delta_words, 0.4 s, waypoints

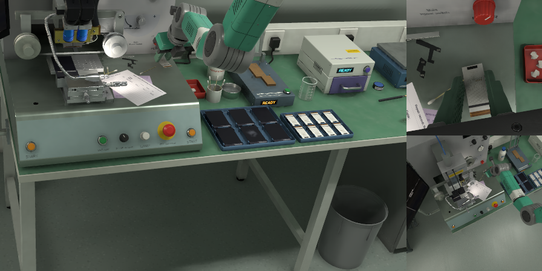R 1 909 1740, -29 84 47, 85 0 52, 28. Camera 951, 8 56 82, 99 -14 0

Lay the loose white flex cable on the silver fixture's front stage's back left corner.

R left 35 up 81 near 126 tipnear 1 ccw 6 tipleft 1 close 2
